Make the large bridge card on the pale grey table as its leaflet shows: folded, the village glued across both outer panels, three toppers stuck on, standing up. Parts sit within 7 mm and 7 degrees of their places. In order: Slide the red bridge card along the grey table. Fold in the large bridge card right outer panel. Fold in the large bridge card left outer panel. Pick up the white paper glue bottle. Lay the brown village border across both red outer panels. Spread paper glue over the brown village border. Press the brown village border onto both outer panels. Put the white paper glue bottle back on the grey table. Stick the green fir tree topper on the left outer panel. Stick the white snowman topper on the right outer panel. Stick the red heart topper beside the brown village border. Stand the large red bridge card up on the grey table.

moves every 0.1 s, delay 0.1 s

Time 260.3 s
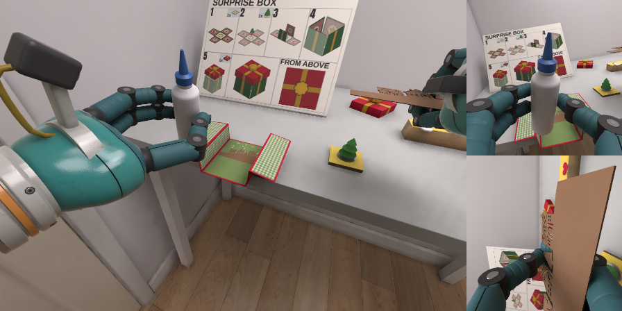C537 R569525319538536585492593464000t500495645i512504646m488504646e619485260 L485526305549508587584521450025t500522645i512480647m488479646e395535213 E500538

Re504534480
Re501534479
Re499534478
Re496536477
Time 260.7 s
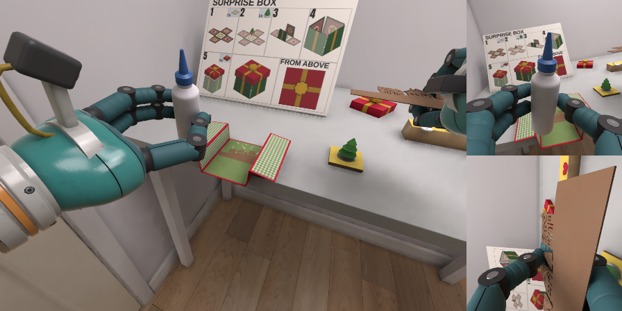C537 R569525319538536585492593464000t500495645i512504646m488504646e620500251 L485525305549508587584521450025t500522645i512480647m488479646e395535213 E500538

Re493536477
Re489537476
Re486537475
Re482537474
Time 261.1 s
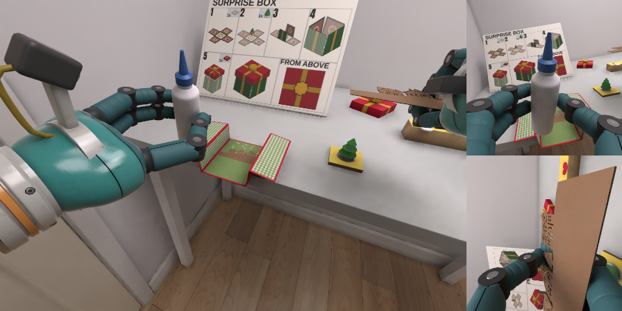C537 R569525319538536585492593464000t500495645i512504646m488504646e615516240 L485526305549508586584521450025t500522645i512480647m488479646e395535213 E500538

R500500500e478537474
Re474535474
Re472533475
Re480520484
